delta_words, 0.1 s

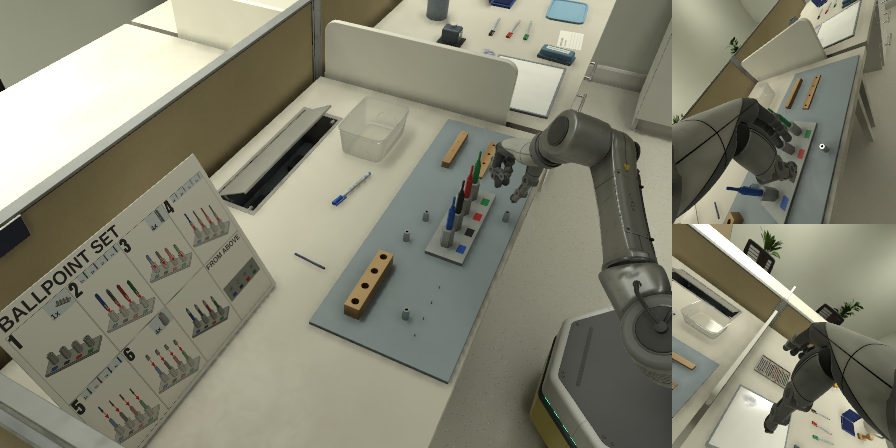R 478 447 1379, 0 100 0, -89 0 46, 104, tips 9 -10 133, 25 112 135, 7 113 135, -11 113 131. L 348 731 877, -9 100 2, 34 6 -94, 31, tips 15 -27 134, 26 -75 136, 7 -73 136, -11 -44 71. Base. Camera 865, 0 69 73, 100 -1 0

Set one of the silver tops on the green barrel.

R right 0 L right 14 down 27 away 17 tipaway 1 cw 6 tipright 2 close 5t500498500i500504500m500502500r500500500 B500500500
